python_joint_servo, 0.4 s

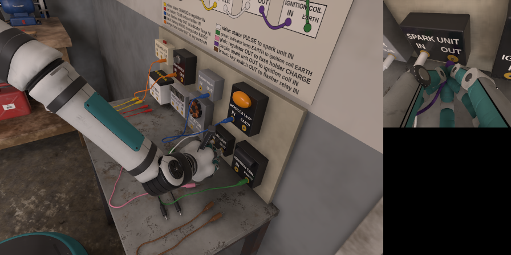R joints 50 44 94 93 53 23, 648 -400 72, 89 17 -43, -31 -47 -83, 5, tips 0 -9 147, 9 -2 149, 4 8 149, -8 12 147, -14 -5 146. Torso joints 563. Base. Camera 216 -711 553, 59 55 -59, 71 -70 5
arm.servo_j([0.881, 0.771, 1.641, 1.625, 0.917, 0.403])
arm.gripper.move(0.005)
arm.move_thumb(0.000, -0.009, 0.147)
arm.move_index(0.009, -0.002, 0.149)
arm.move_middle(0.004, 0.008, 0.149)
arm.move_ring(-0.008, 0.012, 0.147)
arm.move_little(-0.014, -0.005, 0.146)
torso.move(0.563)
base.move(0.000, 0.000, 0.000)

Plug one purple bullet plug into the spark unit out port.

arm.servo_j([0.881, 0.786, 1.613, 1.601, 0.927, 0.422])
arm.gripper.move(0.000)
arm.move_thumb(0.000, 0.001, 0.141)
arm.move_index(-0.008, 0.003, 0.139)
arm.move_middle(-0.004, -0.007, 0.139)
arm.move_ring(0.000, 0.000, 0.140)
arm.move_little(-0.002, 0.000, 0.139)
